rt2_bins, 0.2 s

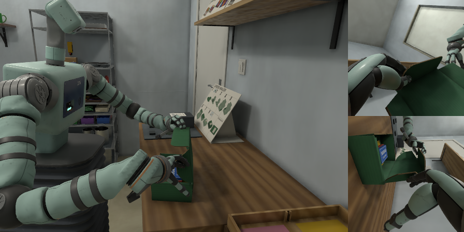R 524 -300 930, 69 25 -68, -3 95 32, 81, tips 12 -11 103, 19 92 103, 3 90 105. L 521 -30 977, 43 -86 -28, 10 35 -93, 0, tips 14 -47 100, 16 -59 105, 4 -58 105. Camera 490 -896 1276, 0 96 -27, 100 1 2

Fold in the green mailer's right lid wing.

0 133 119 131 115 124 130 0 128 128 128 128 128 128 128 128 128 128 128 128 128 128 128 255 128 128 128 128 128 128 128 128 128
